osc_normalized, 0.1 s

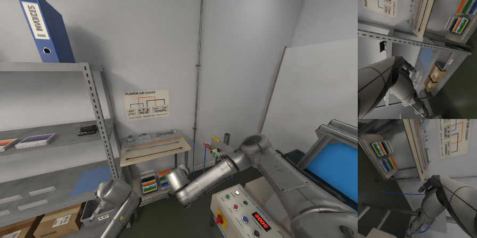R 620 -218 121, 7 -64 -77, 99 10 0, 71, tips 9 -10 133, 17 108 136, 7 47 80, -11 43 71. L 600 249 122, -6 64 -77, -100 -10 0, 73, tips 9 10 133, 16 -111 135, 6 -47 80, -11 -43 72. Base. Head -15 22. Camera 143 -25 706, 89 -24 -38, -26 -97 0

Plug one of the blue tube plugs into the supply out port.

[0.000, 0.000, 0.000, 0.000, 0.000, 0.000, -0.38, 0.000, 0.000, 0.000, 0.000, 0.000, 0.000, 0.000, 0.000, 0.000, 0.000, 0.000, 0.000, 0.000, 0.000, 0.000, 0.000, 0.000, 0.000, -0.41, 0.000, 0.000, 0.000, 0.000, 0.000, 0.000, 0.000, 0.000, 0.000, 0.000, 0.000, 0.000, 0.080, -0.015, 0.000, 0.000, 0.000]
